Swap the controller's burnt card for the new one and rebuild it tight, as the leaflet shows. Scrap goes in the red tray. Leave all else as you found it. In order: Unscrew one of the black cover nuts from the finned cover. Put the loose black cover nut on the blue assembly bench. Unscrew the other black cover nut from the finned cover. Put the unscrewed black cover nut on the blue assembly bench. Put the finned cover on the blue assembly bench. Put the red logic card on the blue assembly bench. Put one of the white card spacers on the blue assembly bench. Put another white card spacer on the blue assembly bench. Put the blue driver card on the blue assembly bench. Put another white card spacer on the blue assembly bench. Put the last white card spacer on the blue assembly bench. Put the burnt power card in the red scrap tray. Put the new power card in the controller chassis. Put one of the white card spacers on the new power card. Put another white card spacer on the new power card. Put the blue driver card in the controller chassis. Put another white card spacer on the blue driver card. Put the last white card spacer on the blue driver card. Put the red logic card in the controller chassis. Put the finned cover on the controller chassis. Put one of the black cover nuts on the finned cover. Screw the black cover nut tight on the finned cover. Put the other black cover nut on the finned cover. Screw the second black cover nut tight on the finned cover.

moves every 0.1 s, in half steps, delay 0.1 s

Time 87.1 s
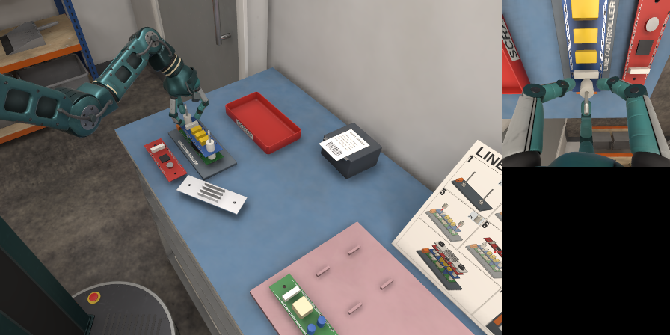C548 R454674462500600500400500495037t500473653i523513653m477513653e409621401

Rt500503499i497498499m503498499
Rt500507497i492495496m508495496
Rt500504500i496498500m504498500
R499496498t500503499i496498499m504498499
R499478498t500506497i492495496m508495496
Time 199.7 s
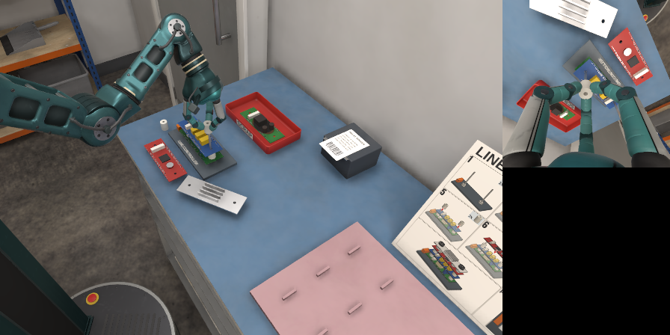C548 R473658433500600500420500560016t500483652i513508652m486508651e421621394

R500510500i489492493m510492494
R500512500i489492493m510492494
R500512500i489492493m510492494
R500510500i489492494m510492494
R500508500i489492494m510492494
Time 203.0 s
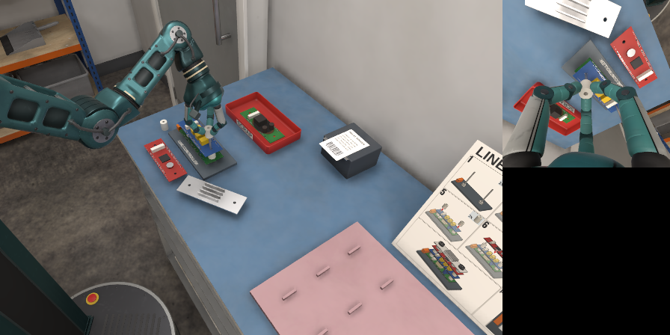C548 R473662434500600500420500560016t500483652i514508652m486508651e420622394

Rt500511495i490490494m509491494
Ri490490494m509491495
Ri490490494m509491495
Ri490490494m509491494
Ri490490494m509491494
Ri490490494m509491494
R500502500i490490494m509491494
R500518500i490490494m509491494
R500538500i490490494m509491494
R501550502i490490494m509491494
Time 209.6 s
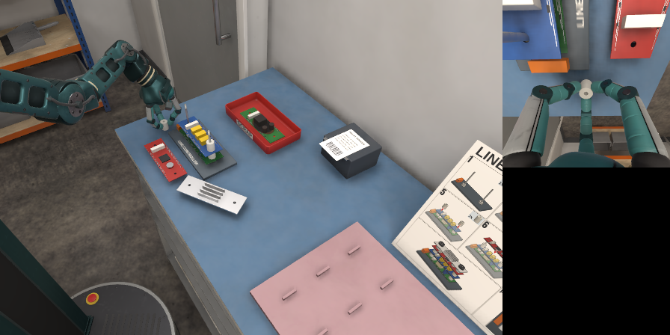C548 R432688471500600500400500495020t500481652i516509652m484509652e400619407

R511430494t500510496i488493494m511494494
R524412490m511494495
R535402484t500509496i488493494m511494494
R544400479
R559412474
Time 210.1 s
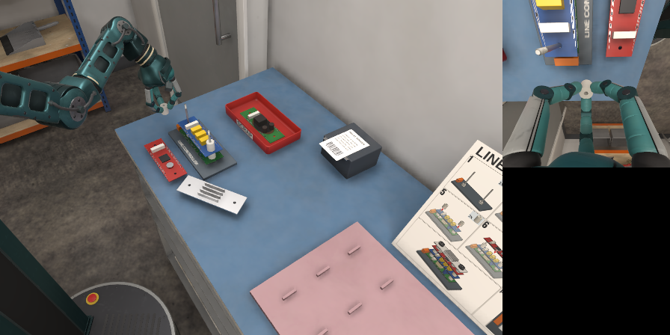C548 R437669469500600501400501495016t500483652i514508651m486508651e402620405

R568428471
R561456474
R544482481
R525496487
R515498493
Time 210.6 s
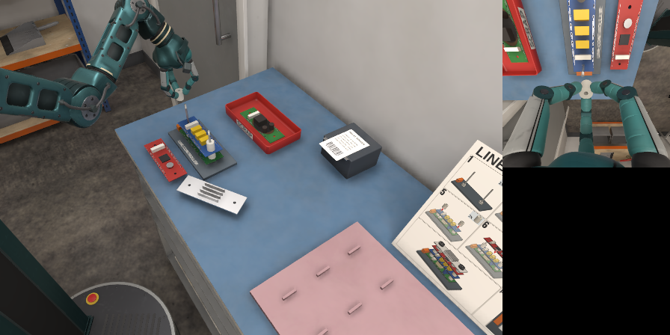C548 R452653462500600500400500495016t500483651i514508651m486508651e410618404

hold
R502500499
hold
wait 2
R500502500
R500504500
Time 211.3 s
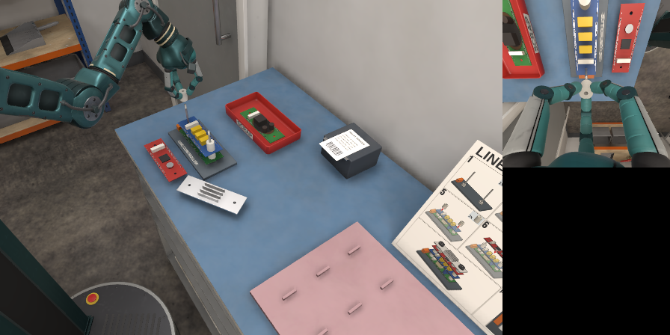C548 R454653461500600500400500495016t500483651i514508651m486508651e411618404

R502508499
R502510499
R500512500
R500512500
R500510500
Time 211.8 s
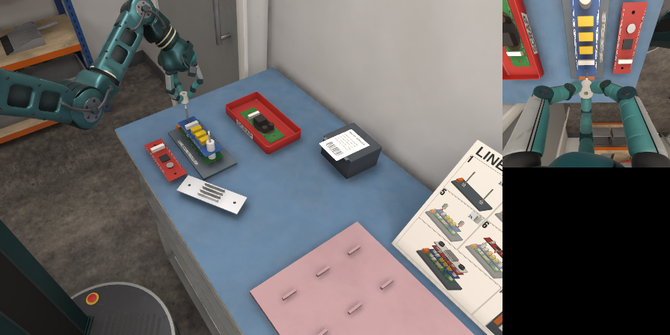C548 R454655462500600500400500495016t500483651i514508651m486508651e411618404

R500510500
R500510500
R499510498
R499512498
R500512500
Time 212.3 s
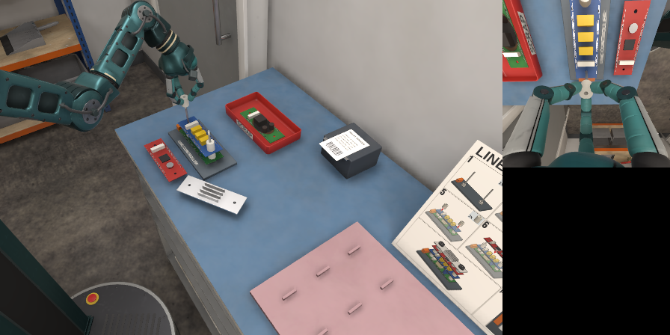C548 R454658461500600500400500495016t500483651i514508651m486508651e410619403

R500510500
R500510500
R500510500
R500510500
R500508500
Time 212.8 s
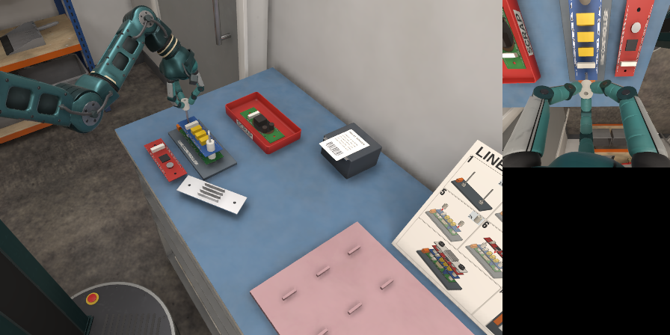C548 R454661462500600500400500495016t500483651i514508651m486508651e410620402

Rt500509496m510494496
R500500500
hold
hold
hold
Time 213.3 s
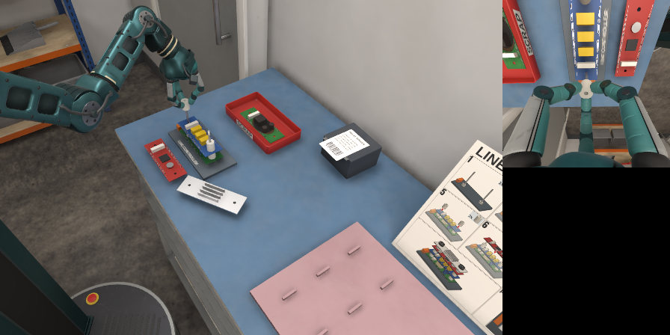C548 R454661462500600500400500495016t500484651i514508651m486508652e410620402

R500498500
hold
hold
R502502499
hold
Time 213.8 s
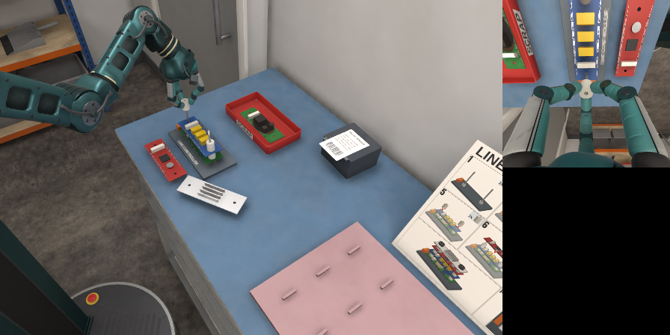C548 R454661462500600500400500495016t500484651i514508651m486508652e410620402

R502500499
R503500501
R501500504
R499500504
R497500503
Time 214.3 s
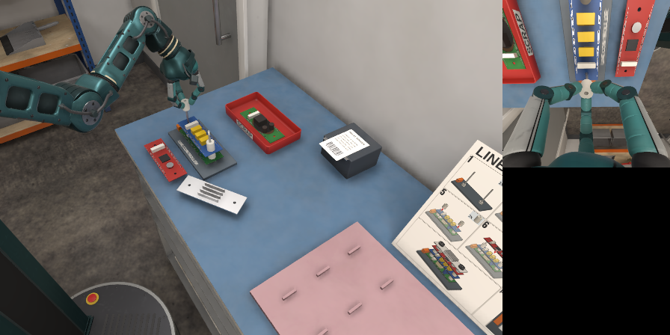C548 R454661462500600500400500495016t500484651i514508651m486508652e410620402

R496500501
R497500497
R499500496
R503500497
R506500498m511494494
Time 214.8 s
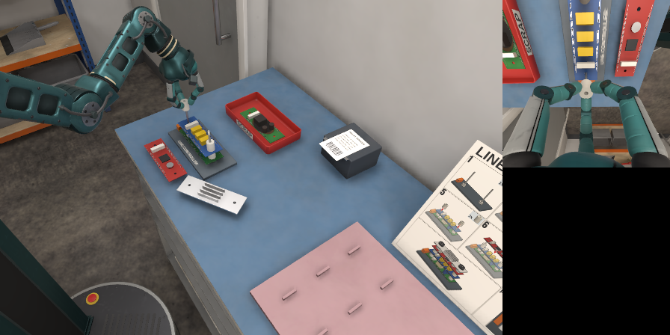C548 R454661461500600500400500495016t500484651i514508651m486508652e410620402

R505500503
hold
R501502502
R498504501
hold
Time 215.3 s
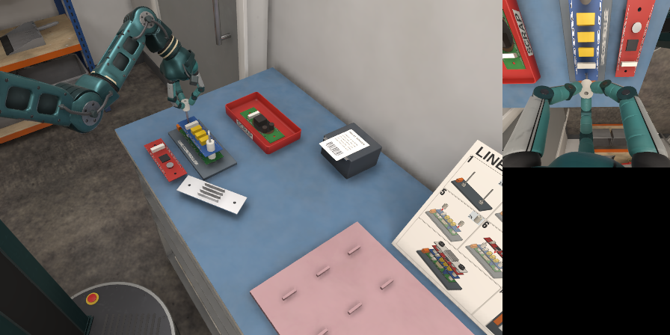C548 R454661462500600500400500495016t500484651i514508651m486508652e410620402

hold
R500500500
hold
hold
R500520500
R500540500
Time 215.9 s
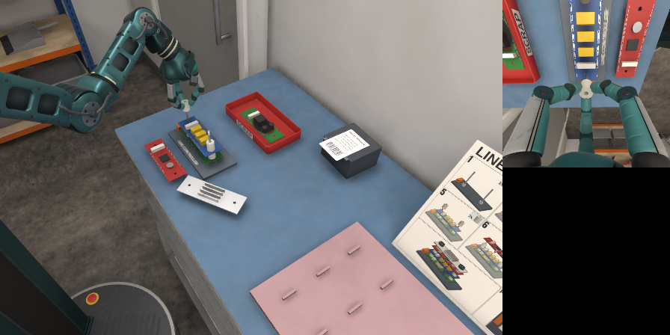C548 R454662462500600500400500495016t500484651i514508651m486508652e410620402

R500552500
R500552500
R500540500
R500522500
R500510500
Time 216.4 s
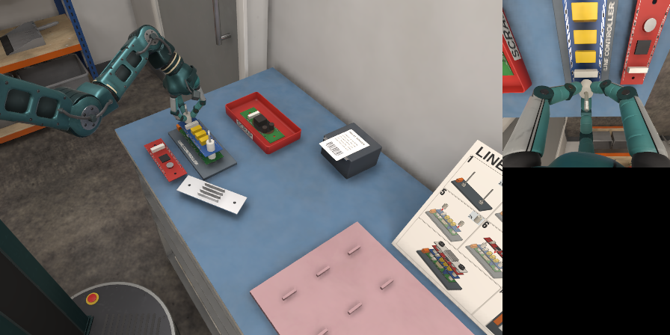C548 R454674462500600500400500495016t500484651i514508651m486508652e409621401

hold
hold
R502502499t500504498i494496497m506497497
Rt500501500i499500500m501500500
R500500500t500499500i501500500m499500500
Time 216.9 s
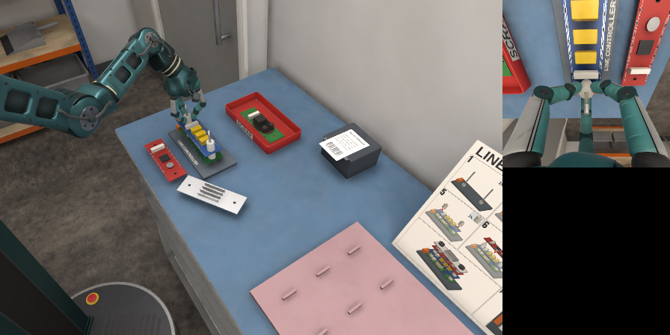C548 R454674462500600500400500495016t500484651i514508651m486508652e409621401

Rt500498500i501501500m499501500
Rt500498500i502501500m498501500
R500498500t500497500i502501500m498501500
R500476500t500491500i508504500m492505500
R500450500t500486500i512507500m487507500
R500432500t500482501i516509501m484509501
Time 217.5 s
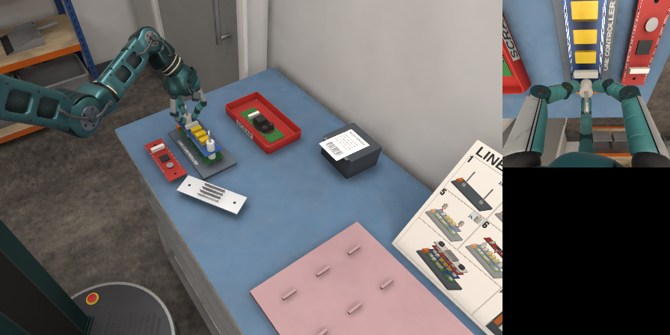C548 R454673462500600500400500495026t500478652i518511652m482510652e409621401

R499426498t500482501i517510501m483510501
R493446485500492500500t500483500i516510500m484509500
R484476471500484500500
R474518454498476501500t500494500m493504500
R466548440498470501500
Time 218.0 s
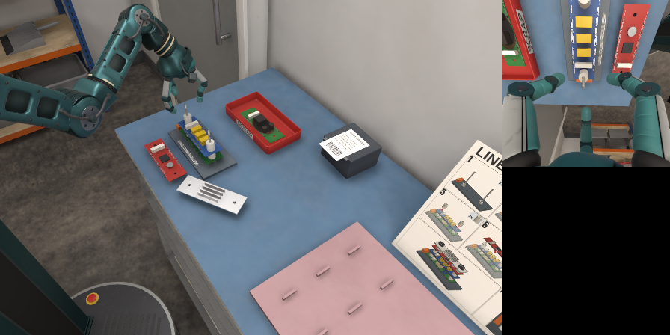C548 R452658459501600501401501489078t500452652i541524653m459523653e409622399

R461564431500466500500
R461566431500464500500
R461566431500464500500
R462564435501464502500
R471550449501472502500
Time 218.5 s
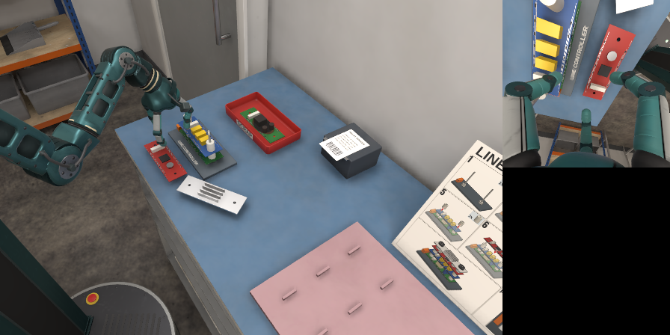C548 R442674442501600500409501459084t500450653i543525652m456525653e399637377

R480534464500482500500
R489520478500490500500
R494512489500494500500
R496506495
hold
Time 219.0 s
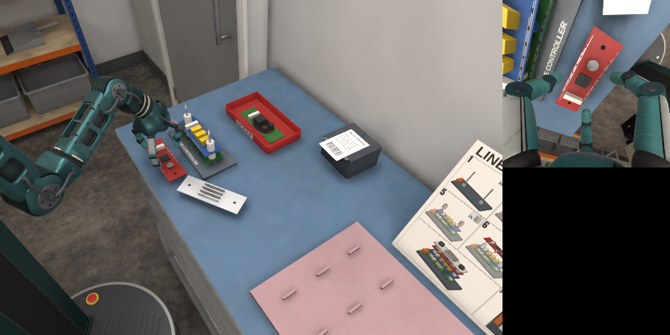C548 R437682433500600501417501444084t500450653i543525652m456525653e394640365

hold
hold
hold
R500516500498498501500
R499530498
R499530498
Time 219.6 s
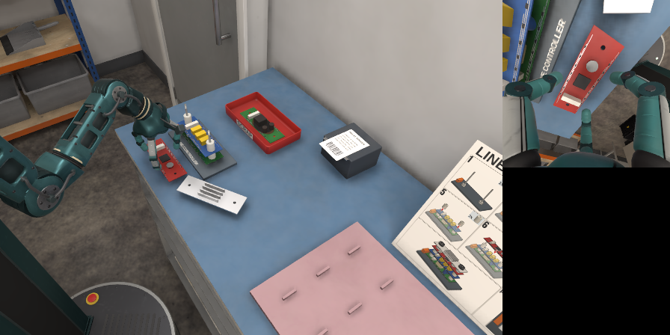C548 R437685432500600500417500444084t500450653i543525652m456525653e394641365

R499524498
hold
R498504501
hold
R500500500
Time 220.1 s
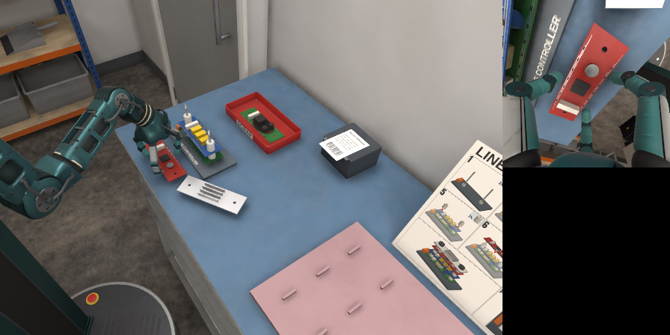C548 R436689432500600500417500444084t500450653i543525652m456525653e393641364

Rt500503500i498499500m502499500
Rt500509500i493496500m507496500
R500502500t500512500i490494500m510494500
Rt500512500i490494500m511494500
Rt500502499i498499500m502499499
Rt500505498i494497499m506496498
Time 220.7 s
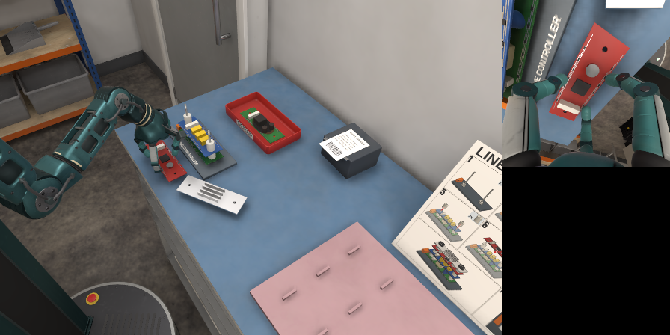C548 R436688432500600500417500444067t500459653i536521653m463521653e393641364

Rt500509498i491495498m510495498
R500504500i490494498m510494498
R497504499t500508499i490494498m509495498
R495504497t500509498m509495498
R494504496t500511497i490494497m509495497
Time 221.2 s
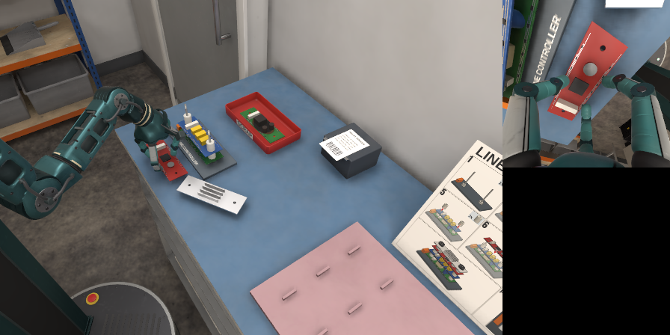C548 R436688432500600500417501444057t500461652i531518652m469518652e393641363

R494504496t500512497i490494497m510494497
R494500496
R494478496t500515496i489494496m511494496
R500452500t500516496i488493496m511493496
R516424510
